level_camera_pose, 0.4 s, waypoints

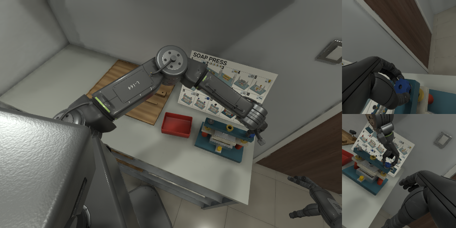R 376 503 52, -21 96 19, 31 -12 94, 81, tips 13 -10 103, 18 89 104, 3 90 105, -11 90 102, -24 88 86. L 357 581 294, -2 100 0, -92 -2 -39, 25, tips 14 -22 104, 20 -59 105, 5 -60 105, -8 -34 52, -17 -33 48. Base. Camera 753, 3 83 55, 100 -4 0
R594626263479596519531488594081t500500500i500500500m500500500r500500500l500500500 L589645324498600500408498461025t500500500i500500500m500500500r500500500l500500500 B500500500

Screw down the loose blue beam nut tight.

L590645324499600500417500556010t502470487i498519494m499518493r499500497l500500498
